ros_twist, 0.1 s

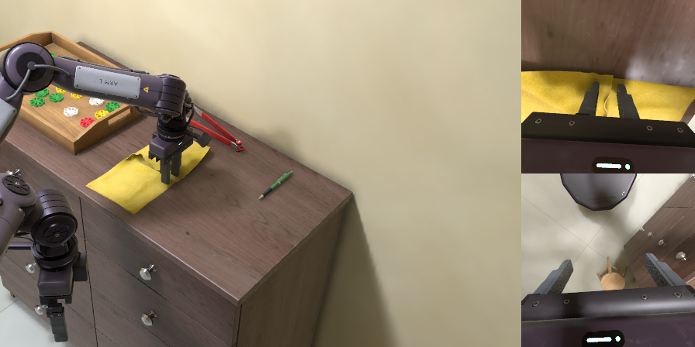R 304 44 156, 0 0 -100, 0 100 0, 110. L 494 529 15, -2 -3 -100, -63 -77 4, 27. Camera 460 -672 1079, 16 74 -65, 99 -13 9

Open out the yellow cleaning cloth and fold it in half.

right_twist: {linear: {x: 0.000, y: 0.000, z: 0.000}, angular: {x: 0.00, y: 0.00, z: 0.00}}
right_gripper: {position: 0.110}
left_twist: {linear: {x: 0.022, y: 0.033, z: 0.000}, angular: {x: 0.00, y: 0.00, z: 0.00}}
left_gripper: {position: 0.027}
